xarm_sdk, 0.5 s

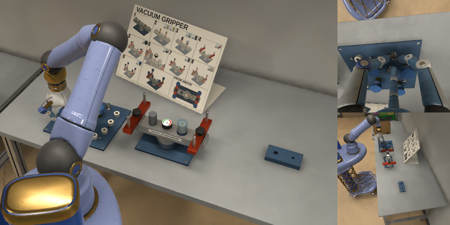R 477 39 62, 0 0 -100, 91 42 -1, 24, tips 0 -20 147, 17 10 147, -17 10 147. Base. Camera -682 -165 1145, 72 -10 -68, -13 -99 1
arm.set_servo_cartesian([477.4, 38.9, 61.9, -179.7, 0.1, 115.1])
arm.set_gripper_position(144)
arm.move_thumb(0.0, -19.7, 146.8)
arm.move_index(17.4, 10.4, 146.7)
arm.move_middle(-17.3, 10.3, 146.9)
base.move(0.0, 0.0, 0.0)

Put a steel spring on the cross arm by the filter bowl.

arm.set_servo_cartesian([478.1, 39.0, 52.9, -179.7, 0.1, 115.1])
arm.set_gripper_position(143)
arm.move_index(18.1, 10.9, 147.0)
arm.move_middle(-17.7, 10.6, 147.0)
